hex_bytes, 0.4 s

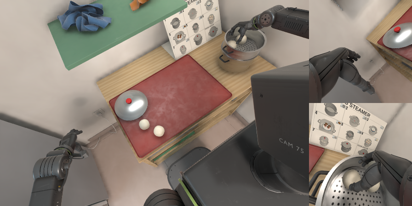R 376 616 696, -23 97 -5, -21 0 98, 61, tips 13 2 105, 20 76 105, 5 76 106, -8 34 55, -18 33 50. L -388 585 128, -4 100 8, 41 9 -91, 81, tips 13 10 103, 18 -89 104, 3 -90 105, -11 -90 102, -24 -88 86. Base. Camera 793, -11 89 45, 99 13 0

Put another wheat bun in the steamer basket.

8D27B46C780A7F17E53D8800800800800800800800800800800800800800800800800800800800800800000800800800800800800800800800800800800800800800800800800
